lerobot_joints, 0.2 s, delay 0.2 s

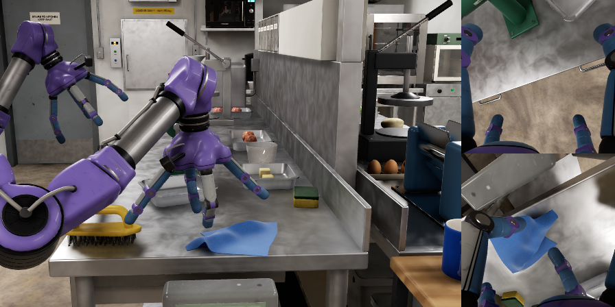R joints 18 40 106 107 -150 8, 541 -439 966, 11 3 -99, 41 91 7, 56, tips 0 -38 179, 146 0 157, 0 37 179, -140 0 163. L joints 30 -11 116 72 -158 143, 629 153 1092, 47 -23 -85, -37 -93 5, 195, tips 0 110 179, 110 0 179, 0 -110 179, -110 0 179. Camera -88 -1166 1308, 68 70 -22, 71 -70 0
{"right_j1.pos": 17.7, "right_j2.pos": 39.9, "right_j3.pos": 106.2, "right_j4.pos": 106.7, "right_j5.pos": -149.7, "right_j6.pos": 8.0, "right_grip.pos": 29, "right_thumb_x.pos": 0.0, "right_thumb_y.pos": -38.1, "right_thumb_z.pos": 179.0, "right_index_x.pos": 146.0, "right_index_y.pos": 0.0, "right_index_z.pos": 157.4, "right_middle_x.pos": -0.3, "right_middle_y.pos": 37.4, "right_middle_z.pos": 178.6, "right_ring_x.pos": -140.4, "right_ring_y.pos": 0.0, "right_ring_z.pos": 162.5, "left_j1.pos": 29.6, "left_j2.pos": -11.0, "left_j3.pos": 115.5, "left_j4.pos": 71.7, "left_j5.pos": -158.3, "left_j6.pos": 143.0, "left_grip.pos": 100, "left_thumb_x.pos": 0.0, "left_thumb_y.pos": 109.7, "left_thumb_z.pos": 178.8, "left_index_x.pos": 109.8, "left_index_y.pos": 0.0, "left_index_z.pos": 178.8, "left_middle_x.pos": 0.1, "left_middle_y.pos": -109.8, "left_middle_z.pos": 178.8, "left_ring_x.pos": -109.8, "left_ring_y.pos": 0.0, "left_ring_z.pos": 178.8}

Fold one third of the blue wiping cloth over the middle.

{"right_j1.pos": 25.0, "right_j2.pos": 29.5, "right_j3.pos": 96.8, "right_j4.pos": 98.0, "right_j5.pos": -155.2, "right_j6.pos": -9.7, "right_grip.pos": 33, "right_thumb_x.pos": 0.0, "right_thumb_y.pos": -41.8, "right_thumb_z.pos": 178.9, "right_index_x.pos": 146.1, "right_index_y.pos": 0.0, "right_index_z.pos": 157.3, "right_middle_x.pos": -0.3, "right_middle_y.pos": 41.9, "right_middle_z.pos": 178.6, "right_ring_x.pos": -145.8, "right_ring_y.pos": 0.0, "right_ring_z.pos": 157.5, "left_j1.pos": 29.6, "left_j2.pos": -10.9, "left_j3.pos": 115.5, "left_j4.pos": 71.8, "left_j5.pos": -158.3, "left_j6.pos": 143.0, "left_grip.pos": 100, "left_thumb_x.pos": 0.0, "left_thumb_y.pos": 109.8, "left_thumb_z.pos": 178.8, "left_index_x.pos": 109.9, "left_index_y.pos": 0.0, "left_index_z.pos": 178.8, "left_middle_x.pos": 0.1, "left_middle_y.pos": -109.9, "left_middle_z.pos": 178.8, "left_ring_x.pos": -109.9, "left_ring_y.pos": 0.0, "left_ring_z.pos": 178.8}
